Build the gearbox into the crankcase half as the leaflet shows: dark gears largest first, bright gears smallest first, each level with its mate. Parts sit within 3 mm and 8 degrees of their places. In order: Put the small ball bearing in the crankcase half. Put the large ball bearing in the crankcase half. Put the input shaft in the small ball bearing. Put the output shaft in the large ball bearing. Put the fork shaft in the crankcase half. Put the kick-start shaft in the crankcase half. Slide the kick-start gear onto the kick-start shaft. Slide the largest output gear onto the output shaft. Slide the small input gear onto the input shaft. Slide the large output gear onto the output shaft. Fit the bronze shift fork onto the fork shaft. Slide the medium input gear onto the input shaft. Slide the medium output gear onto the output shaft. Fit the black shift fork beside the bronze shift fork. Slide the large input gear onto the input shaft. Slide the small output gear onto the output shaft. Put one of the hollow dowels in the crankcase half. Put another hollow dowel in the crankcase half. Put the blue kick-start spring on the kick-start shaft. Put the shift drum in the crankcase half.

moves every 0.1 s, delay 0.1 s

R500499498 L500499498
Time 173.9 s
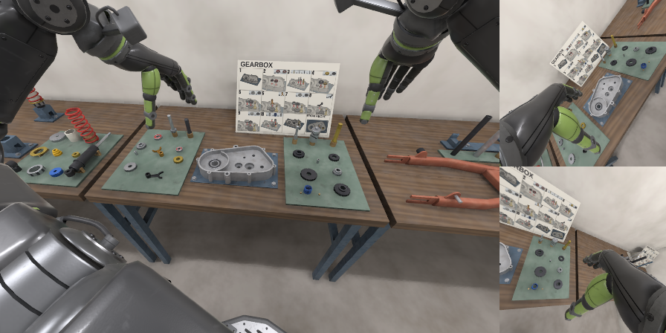C545 R559550343500600500551500586096t515488623i521606624m504606625r487607622l472604602e591538270 L457555346500600500449500414096t515512623i521394624m504394625r487393622l472396602e387551304 E530545

B502502505
L501498499 B507508517
R500499500 B515515532
B521522546
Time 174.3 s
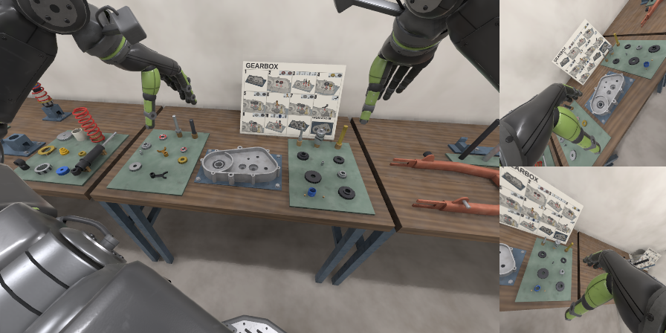C544 R557550345500600500550500587096t515488623i521606624m504606625r487607622l472604602e590538272 L455555347500600500450500413096t515512623i521394624m504394625r487393622l472396602e387552306 E530545

B525528558
L499501502 B528532565
B530534568
B529533567
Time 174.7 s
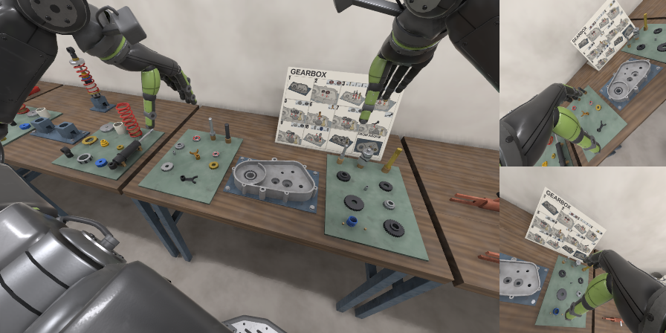C546 R556551347500600500548500588096t515488623i521606624m504606625r487607622l472604602e592539271 L455556347500600500452500412096t515512623i521394624m504394625r487393622l472396602e389552303 E530545

B526530562
B522525552
B517519540
B511512525
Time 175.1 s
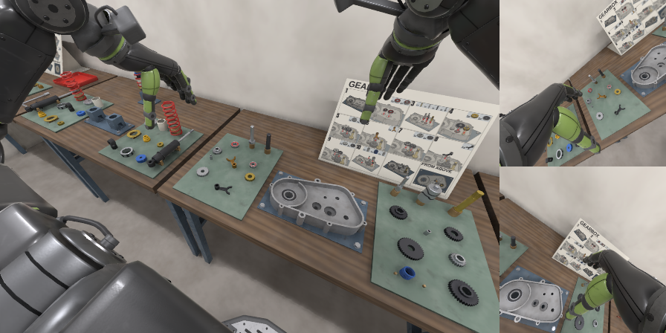C544 R557551348500600499549500587096t515488623i521606624m504606625r487607622l472604602e592538273 L456556350500600500451500413096t515512623i521394624m504394625r487393622l472396602e389552306 E530545

hold
hold
hold
hold
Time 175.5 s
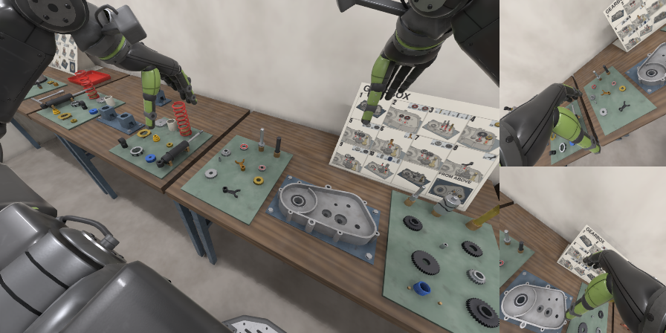C545 R558549340500600500550500586096t515488623i521606624m504606625r487607622l472604602e591537267 L457554343500600500450500414096t515512623i521394624m504394625r487393622l472396602e387550300 E530545

hold
hold
hold
hold
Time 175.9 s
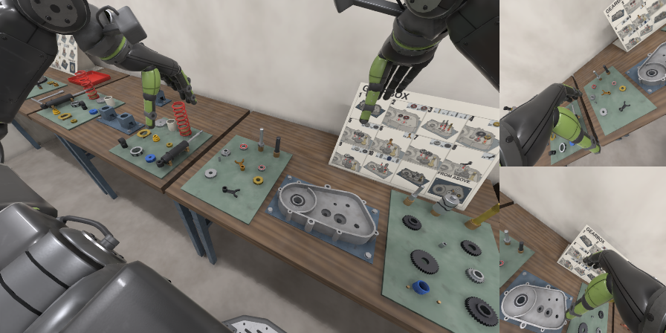C545 R557549341500600499550500587096t515488623i521606624m504606625r487607622l472604602e590537268 L456554344500600500450500414096t515512623i521394624m504394625r487393622l472396602e386550301 E530545

hold
E490499
L500499499 E464498
E432496
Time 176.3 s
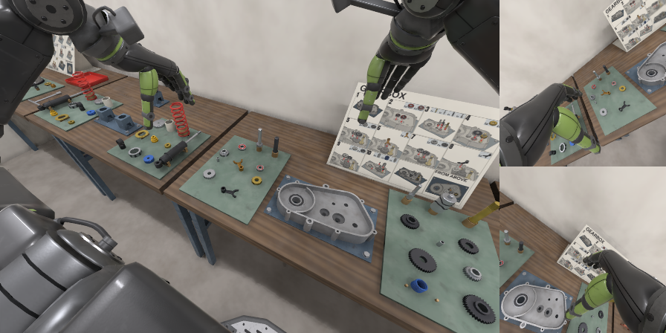C545 R559548345500600500550500586096t515488623i521606624m504606625r487607622l472604602e592536272 L458553348500600500450500414096t515512623i521394624m504394625r487393622l472396602e388549305 E529545

R500499499 E407495
E401494
E417495
E448497
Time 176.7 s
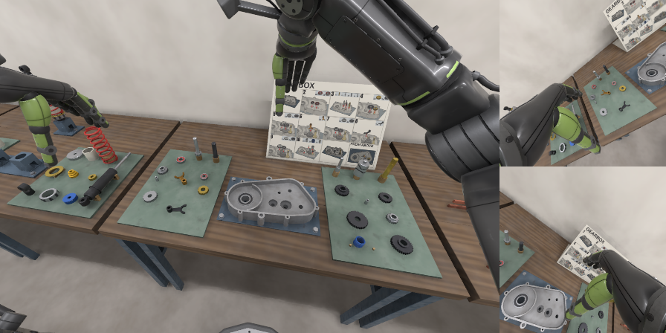C544 R521548354500600500518500598096t515488623i521606624m504606625r487607622l472604602e576536297 L425553323500600500482500402096t515512623i521394624m504394625r487393622l472396602e373549259 E507543

hold
hold
hold
hold
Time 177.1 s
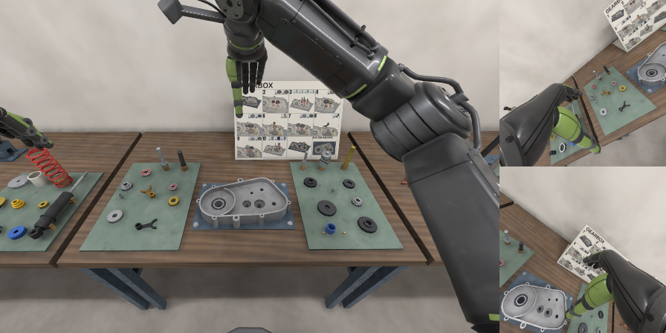C543 R496552358500600500500500600096t515488623i521606624m504606625r487607622l472604602e560540311 L406558309500600500500500400096t515512623i521394624m504394625r487393622l472396602e367554237 E500543

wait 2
R506504505501501499500e504498499
R511509513502503499500e509495498
R517514520504505498500e513494498
R520518524505506498500
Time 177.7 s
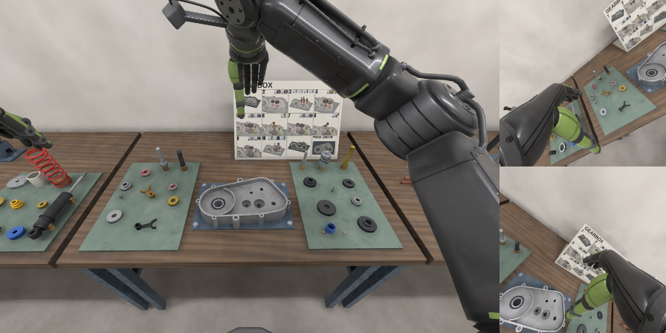C543 R497554361501600501502499600096t515488623i521606624m504606625r487607622l472604602e562539311 L406557309500600500500500400096t515512623i521394624m504394625r487393622l472396602e368553237 E500543

R522521525506507498500e510506500
R522522525506507497500
R523521525505507497500
R523521525505507497500
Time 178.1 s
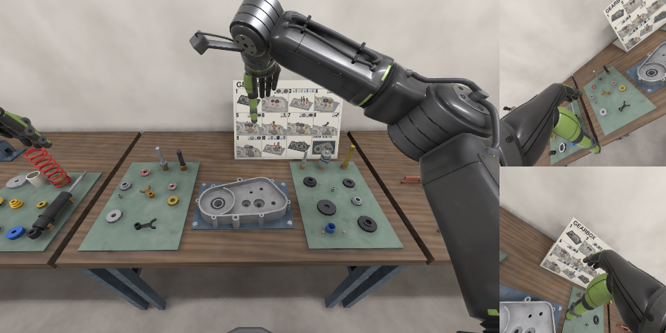C543 R506563372506599509512491599096t515488623i521606624m504606625r487607622l472604602e567540311 L406557309500600500500500400096t515512623i521394624m504394625r487393622l472396602e367553237 E500543

R523523526506507497500
R523523527506507497500
R523522526506507497500
R523522524506507497500
